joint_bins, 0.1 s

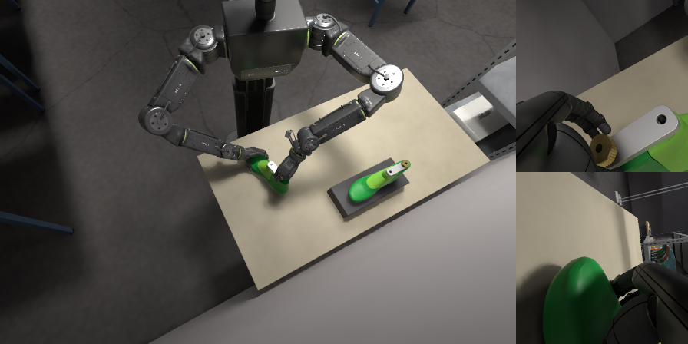R joints 75 45 -130 111 -9 5 14, 356 -66 30, 44 37 -82, -56 83 7, 81, tips 11 -10 103, 16 88 104, 3 86 106, -12 83 103, -23 82 89. L joints 99 28 -123 109 59 -32 48, 474 10 157, -3 2 -100, -61 79 3, 36, tips 12 -15 104, 20 -64 105, 5 -64 105, -9 -34 53, -18 -33 47. Torso joints 843. Base. Camera 811 -183 1099, -35 10 -93, 18 98 3

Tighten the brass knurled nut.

128 128 128 128 128 128 128 221 128 128 128 128 128 128 128 128 128 128 128 128 128 128 128 122 120 135 131 120 92 170 114 128 128 128 128 128 128 128 128 128 128 128 128 128 128 129 128 128 128 128
